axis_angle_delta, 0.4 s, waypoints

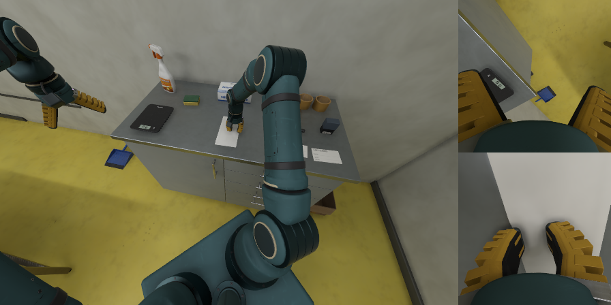R 563 -387 14, 0 0 -100, 68 73 0, 29. L 614 142 297, 0 0 -100, 0 100 0, 87. Camera 72 -39 606, 50 -32 -80, -54 -84 0

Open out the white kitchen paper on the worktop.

right position: -4.4 -4.7 -0.1; rotation: -0.25 0.94 -0.22 0.2; gripper: 2.7
left position: 0.0 0.0 0.0; gripper: 8.7
